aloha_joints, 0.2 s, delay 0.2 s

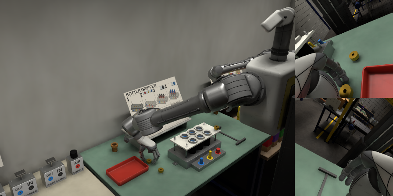R joints 52 63 -66 109 107 -94 -115, 462 -306 191, 0 0 -100, -98 18 0, 37, tips 14 24 134, 26 77 135, 6 77 136, -11 43 71. L joints 49 40 -70 67 104 -82 -118, 552 265 22, 0 0 -100, 82 57 -1, 41, tips 14 -22 134, 26 -79 136, 7 -79 135, -11 -44 71. Torso joints 914. Base. Camera -432 1122 1016, 69 -59 -42, -66 -75 -1
[0.857, 0.693, -1.215, 1.163, 1.814, -1.429, -2.068, 0.40, 0.014, -0.022, 0.134, 0.026, -0.079, 0.136, 0.007, -0.079, 0.135, -0.011, -0.044, 0.071, 0.906, 1.094, -1.153, 1.910, 1.869, -1.646, -2.002, 0.35, 0.014, 0.024, 0.134, 0.026, 0.077, 0.135, 0.006, 0.077, 0.136, -0.011, 0.043, 0.071, 0.914, 0.000, 0.000, 0.000]

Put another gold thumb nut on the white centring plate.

[0.854, 0.690, -1.217, 1.164, 1.808, -1.424, -2.068, 0.40, 0.013, -0.021, 0.134, 0.026, -0.079, 0.136, 0.007, -0.079, 0.135, -0.011, -0.044, 0.071, 0.906, 1.094, -1.153, 1.909, 1.869, -1.647, -2.003, 0.36, 0.015, 0.024, 0.134, 0.026, 0.077, 0.135, 0.006, 0.078, 0.136, -0.011, 0.043, 0.071, 0.914, 0.000, 0.000, 0.000]
